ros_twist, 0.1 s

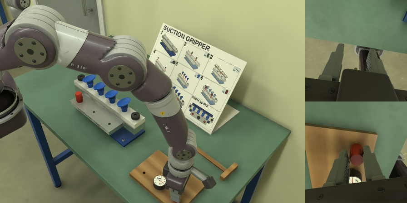R 366 -496 53, 1 1 -100, -95 -33 -1, 28. L 349 252 212, 0 0 -100, 0 -100 0, 44. Base. Camera -35 -786 838, 54 53 -65, 70 -71 0

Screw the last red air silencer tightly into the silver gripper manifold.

right_twist: {linear: {x: 0.000, y: 0.001, z: 0.003}, angular: {x: 0.00, y: 0.00, z: 0.00}}
right_gripper: {position: 0.026}
left_twist: {linear: {x: 0.000, y: 0.000, z: 0.000}, angular: {x: 0.00, y: 0.00, z: 0.00}}
left_gripper: {position: 0.044}
cmd_vel: {linear: {x: 0.000, y: 0.000}, angular: {z: 0.00}}
